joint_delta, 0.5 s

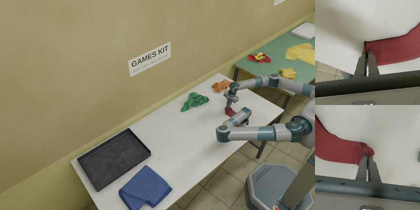R joints 80 2 -88 66 76 -85 -30, 694 63 53, 7 0 -100, 99 7 7, 5. L joints 75 46 -98 129 69 -80 123, 450 187 16, 3 -4 -100, 61 -79 6, 6. Torso joints 699. Base. Camera -200 1450 1625, 60 -40 -70, -60 -79 -6

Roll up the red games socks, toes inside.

R499569459763346518714499 L499499498498499500499499 B500500500
